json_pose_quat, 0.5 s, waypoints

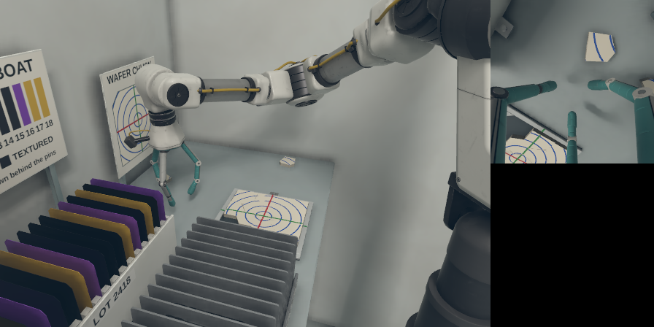R 452 -474 846, -7 -2 -100, -34 -94 5, 57, tips 0 -35 199, 30 17 199, -30 17 200. Base. Camera 458 304 1337, -21 -86 -47, -97 23 1
{"arm": {"position": [0.452, -0.474, 0.846], "rotation": [0.018, 0.984, -0.174, -0.031], "gripper": 0.057, "thumb": [0.000, -0.035, 0.199], "index": [0.030, 0.017, 0.199], "middle": [-0.030, 0.017, 0.200]}, "base": [0.000, 0.000, 0.000]}

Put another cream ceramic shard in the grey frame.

{"arm": {"position": [0.530, -0.506, 0.837], "rotation": [0.003, 0.990, -0.141, -0.002], "thumb": [0.000, -0.034, 0.199], "index": [0.030, 0.017, 0.200], "middle": [-0.031, 0.017, 0.200]}}
